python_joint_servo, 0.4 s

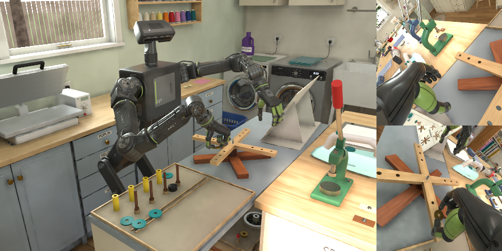R joints 52 38 -29 100 72 -90 -15, 508 -180 103, 0 0 -100, 57 82 0, 12, tips 16 26 107, 18 62 108, 7 45 64, -10 42 57, -22 41 52. L joints 103 31 -96 85 78 -61 39, 601 92 154, 0 0 -100, -94 35 0, 65, tips 15 -7 125, 21 -86 125, 4 -86 126, -12 -87 122, -27 -89 109. Torso joints 403. Base. Camera 1088 -1209 663, -54 76 -36, 82 57 -2
right.servo_j([0.909, 0.661, -0.511, 1.752, 1.259, -1.573, -0.254])
right.gripper.move(0.012)
right.move_thumb(0.016, 0.026, 0.107)
right.move_index(0.018, 0.062, 0.108)
right.move_middle(0.007, 0.045, 0.064)
right.move_ring(-0.010, 0.042, 0.057)
right.move_little(-0.022, 0.041, 0.052)
left.servo_j([1.791, 0.544, -1.677, 1.490, 1.365, -1.066, 0.681])
left.gripper.move(0.065)
left.move_thumb(0.015, -0.007, 0.125)
left.move_index(0.021, -0.086, 0.125)
left.move_middle(0.004, -0.086, 0.126)
left.move_ring(-0.012, -0.087, 0.122)
left.move_little(-0.027, -0.089, 0.109)
torso.move(0.403)
base.move(0.000, 0.000, 0.000)

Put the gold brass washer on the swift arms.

right.servo_j([0.964, 0.523, -0.606, 1.772, 1.156, -1.574, -0.114])
right.gripper.move(0.000)
right.move_thumb(0.016, 0.028, 0.105)
right.move_index(0.019, 0.056, 0.106)
right.move_ring(-0.011, 0.042, 0.057)
right.move_little(-0.021, 0.040, 0.053)
left.servo_j([1.791, 0.545, -1.677, 1.491, 1.365, -1.066, 0.682])
left.move_thumb(0.015, -0.006, 0.125)
left.move_index(0.021, -0.087, 0.126)
left.move_middle(0.004, -0.087, 0.125)
left.move_little(-0.028, -0.090, 0.109)
